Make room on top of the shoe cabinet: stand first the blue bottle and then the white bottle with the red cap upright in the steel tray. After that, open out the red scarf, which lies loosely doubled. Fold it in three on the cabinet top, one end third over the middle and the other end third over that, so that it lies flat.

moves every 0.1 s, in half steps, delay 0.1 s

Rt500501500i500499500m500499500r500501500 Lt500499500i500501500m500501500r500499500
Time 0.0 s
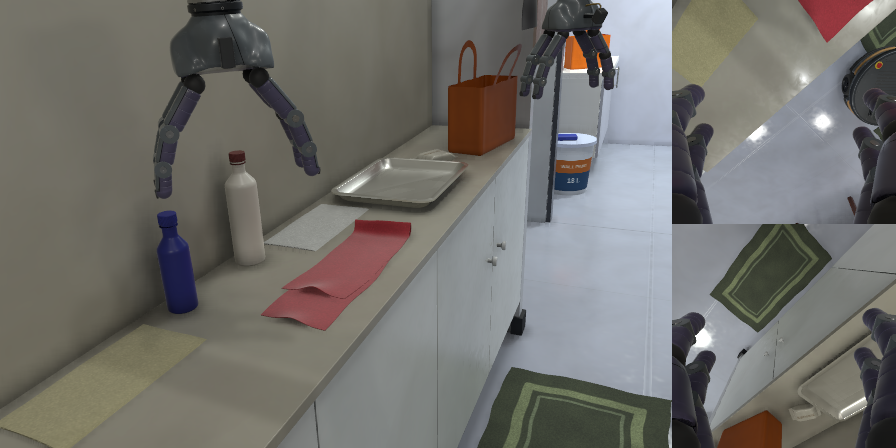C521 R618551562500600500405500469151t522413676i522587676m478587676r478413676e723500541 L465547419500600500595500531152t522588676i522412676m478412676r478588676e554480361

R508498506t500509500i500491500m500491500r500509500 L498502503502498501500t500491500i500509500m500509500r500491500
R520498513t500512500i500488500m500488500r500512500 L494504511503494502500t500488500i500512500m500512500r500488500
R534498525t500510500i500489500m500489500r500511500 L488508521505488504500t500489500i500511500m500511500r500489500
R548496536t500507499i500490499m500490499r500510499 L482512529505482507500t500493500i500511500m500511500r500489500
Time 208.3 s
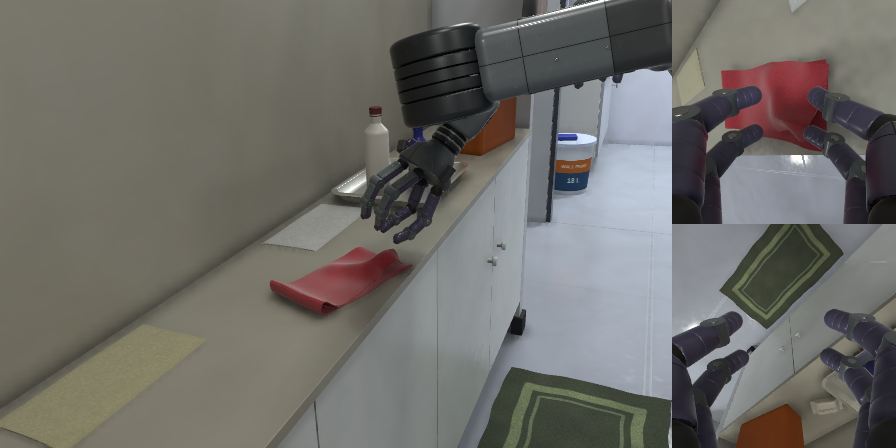C521 R636550575500600500405500469079t522451676i522549676m478549676r478451676e737501540 L515600503434572477553565554044t522532676i522469676m478468676r478532676e528524420

L500524497
L499526494
L498522493
L493514492
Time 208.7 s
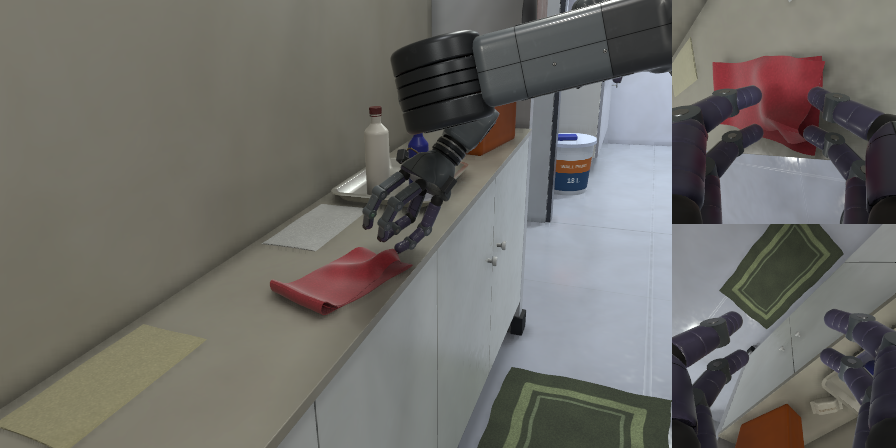C521 R636550575500600500405500469079t522451676i522549676m478549676r478451676e737501540 L515605502435572476550565557044t522532676i522469676m478468676r478532676e528526422

L491506493
L491502493
L492500491
L490500490
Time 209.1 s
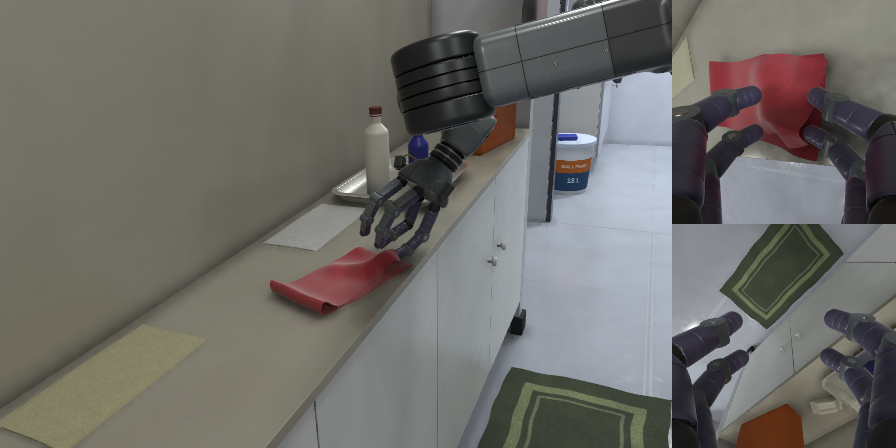C521 R636550575500600500405500469079t522451676i522549676m478549676r478451676e737501540 L514608501434572476550565557044t522532676i522469676m478468676r478532676e528526420

L490500490
L490500490
L492498491
L492498491
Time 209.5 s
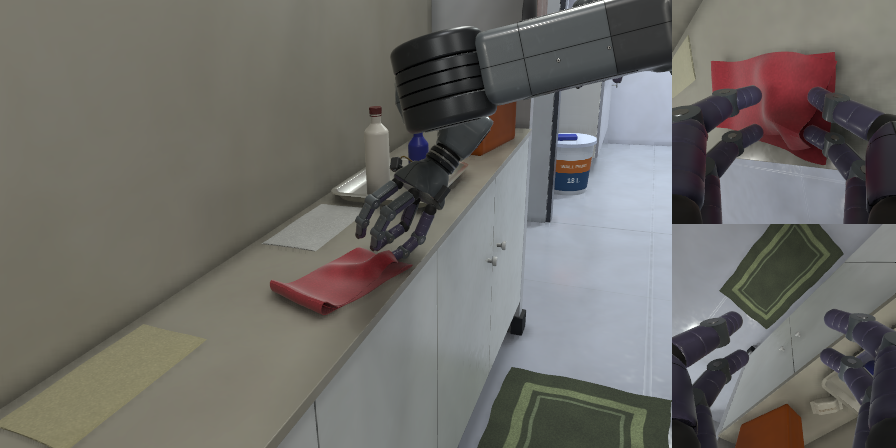C521 R636550575500600500405500469079t522451676i522549676m478549676r478451676e737501540 L511608499435572476550565557044t522532676i522469676m478468676r478532676e528525418

L492500491
L492500491
hold
hold
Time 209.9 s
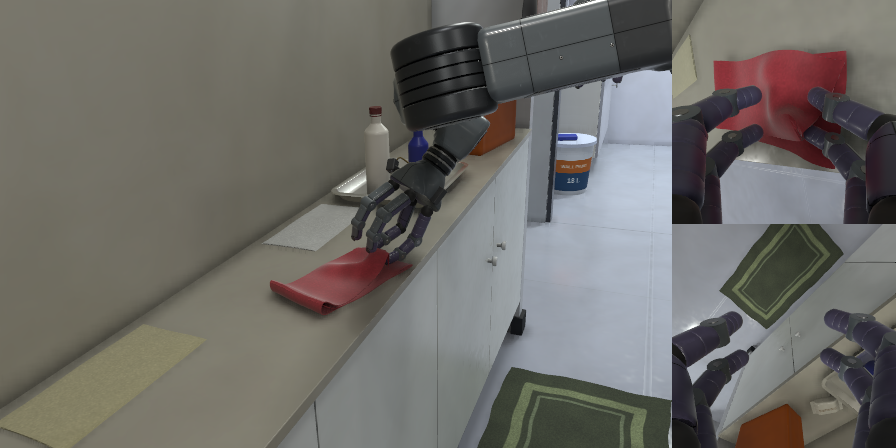C521 R636550575500600500405500469079t522451676i522549676m478549676r478451676e737501540 L510608497435572476550565557044t522532676i522469676m478468676r478532676e527524416

hold
hold
L500494500
L500488500
L500486500
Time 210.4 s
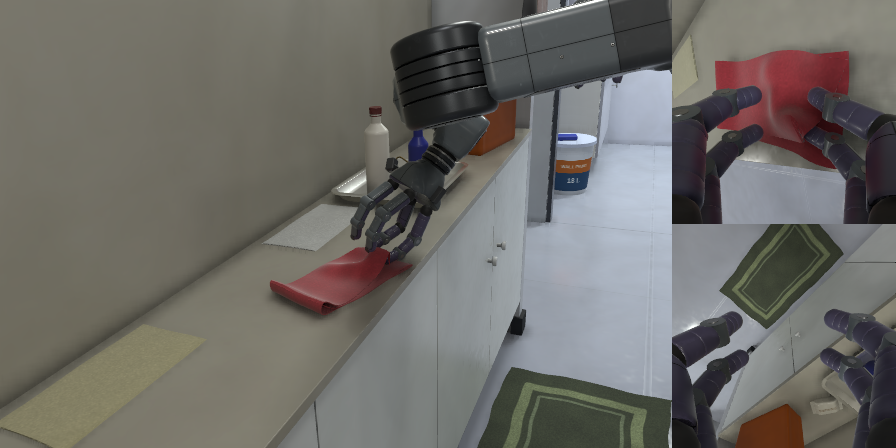C521 R636550575500600500405500469079t522451676i522549676m478549676r478451676e737501540 L509607497435572476550565557044t522532676i522469676m478468676r478532676e527524416

L501486498
L501488498
L501488498
L502488501
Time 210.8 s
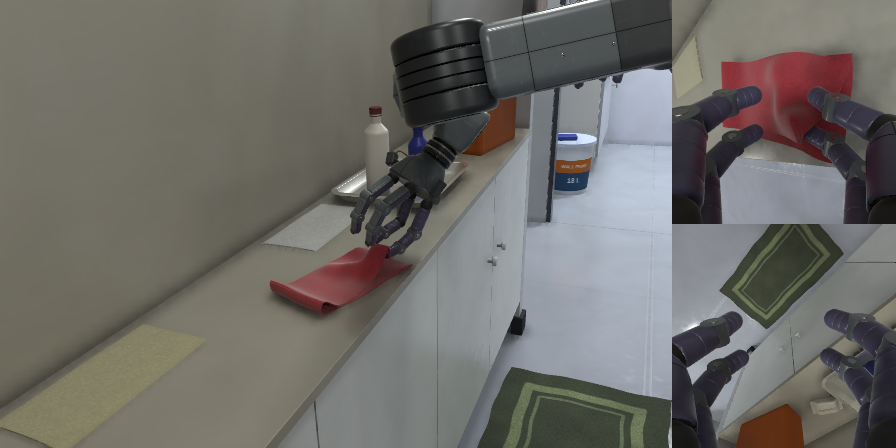C521 R636550575500600500405500469079t522451676i522549676m478549676r478451676e737501540 L510604496435572476550565557044t522532676i522469676m478468676r478532676e527523415

L502488501
hold
hold
hold
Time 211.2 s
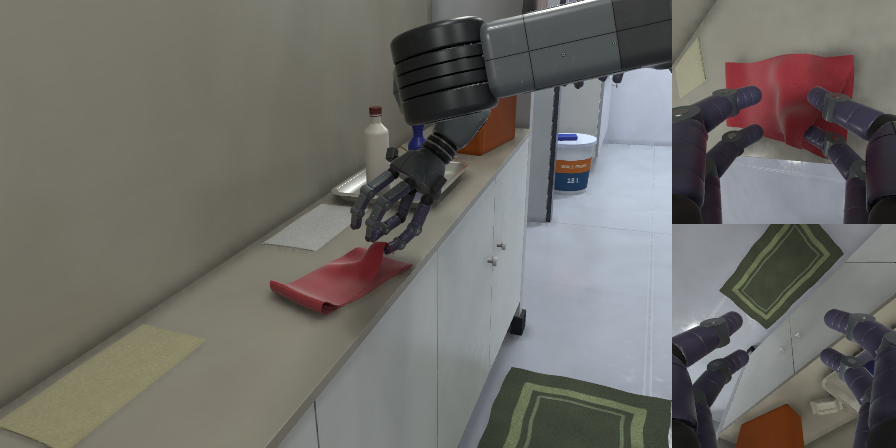C521 R636550575500600500405500469079t522451676i522549676m478549676r478451676e737501540 L510602497435572476550565557044t522532676i522469676m478468676r478532676e527522415

L506502502
L511504506
L512506507
L511506506
L513506506
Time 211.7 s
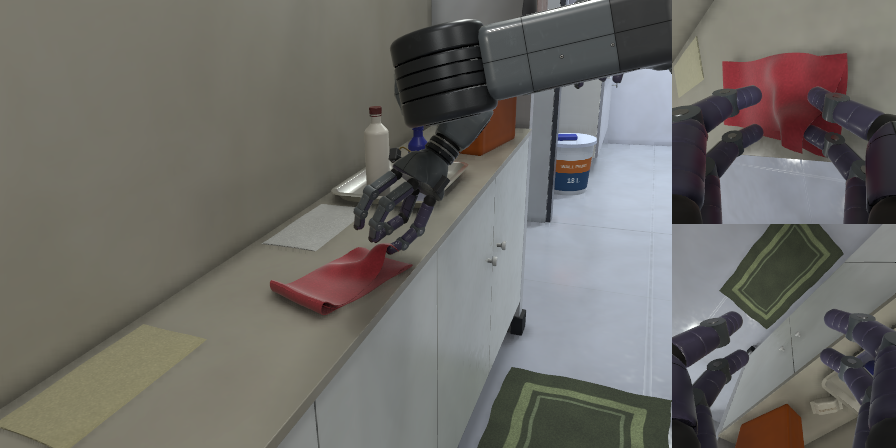C521 R636550575500600500405500469079t522451676i522549676m478549676r478451676e737501540 L511603498435572476550565557044t522532676i522469676m478468676r478532676e527523416

L513506506
L511506506
L509506505
L509508505
